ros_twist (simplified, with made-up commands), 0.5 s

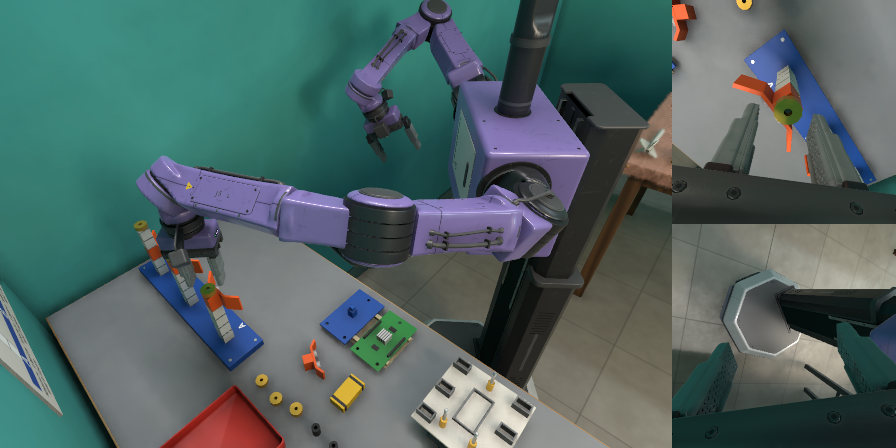R 255 -222 191, -49 -1 -87, -86 16 48, 94. L 632 293 213, 0 1 -100, 99 12 0, 46. Base. Camera 305 772 758, 11 -76 -64, -99 -10 -6

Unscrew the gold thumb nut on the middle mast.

right_twist: {linear: {x: 0.000, y: 0.000, z: 0.000}, angular: {x: 0.00, y: 0.00, z: 0.00}}
right_gripper: {position: 0.094}
left_twist: {linear: {x: -0.020, y: -0.001, z: 0.011}, angular: {x: 0.00, y: 0.00, z: -1.95}}
left_gripper: {position: 0.046}
cmd_vel: {linear: {x: 0.000, y: 0.000}, angular: {z: 0.000}}
